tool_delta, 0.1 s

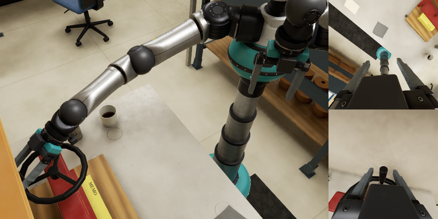R -391 704 354, -66 50 -56, -65 0 76, 59. L 264 518 493, 0 100 0, -97 0 22, 80. Camera 1988, 0 77 64, 100 0 0

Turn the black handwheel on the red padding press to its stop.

R499500471500500500521 L499500500500500500500
